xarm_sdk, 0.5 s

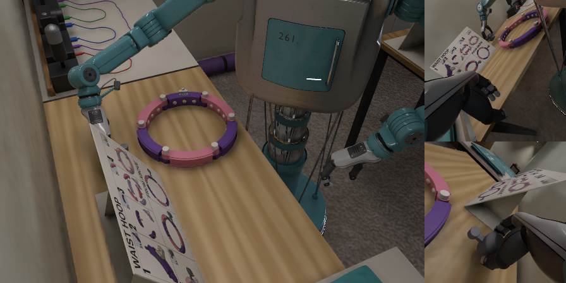R 420 -480 73, 0 0 -100, 79 61 -1, 49, tips 15 13 125, 21 77 126, 4 78 126. L 350 174 118, 0 0 -100, -37 93 0, 32, tips 15 -23 124, 22 -70 126, 4 -71 126. Base. Camera 1073 74 897, -67 -23 -70, -33 94 0
right.set_servo_cartesian([419.5, -480.2, 72.6, -179.6, 0.1, 127.8])
right.set_gripper_position(433)
right.move_thumb(14.8, 13.3, 124.6)
right.move_index(21.4, 76.9, 125.6)
right.move_middle(3.9, 77.6, 125.5)
left.set_servo_cartesian([350.1, 174.4, 117.7, 179.9, 0.1, -158.3])
left.set_gripper_position(286)
left.move_thumb(15.1, -23.3, 124.5)
left.move_index(21.6, -70.4, 125.9)
left.move_middle(4.2, -70.8, 125.7)
base.move(0.0, 0.0, 0.0)

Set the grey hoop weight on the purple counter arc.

right.set_servo_cartesian([419.5, -480.2, 73.2, -179.6, 0.1, 127.9])
right.set_gripper_position(303)
right.move_thumb(15.8, 22.4, 123.6)
right.move_index(20.4, 71.0, 124.6)
right.move_middle(4.1, 73.7, 124.3)
left.set_servo_cartesian([349.9, 174.4, 117.7, 179.9, 0.1, -158.3])
left.set_gripper_position(287)
left.move_thumb(15.3, -22.7, 124.5)
left.move_middle(3.7, -70.1, 125.6)
base.move(0.0, 0.0, -9.4)
